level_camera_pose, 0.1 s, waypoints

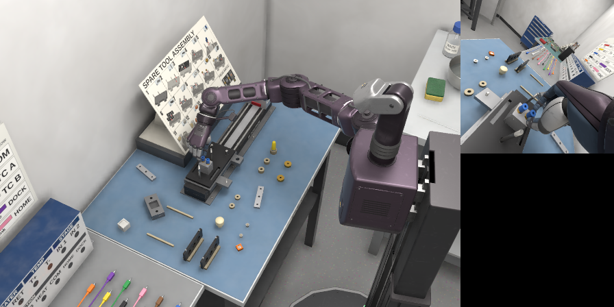R -114 1413 1222, -3 100 -7, -46 -8 -88, 8, tips 13 25 105, 13 54 105, 5 38 60, -8 35 55, -18 32 49. Base. Camera 2391, -1 75 66, 100 2 0
R472853556497600493454492412008t500500500i500500500m500500500r500500500l500500500 B500500500

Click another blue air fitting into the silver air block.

R472851556497600494454493412008m500499501r500499501
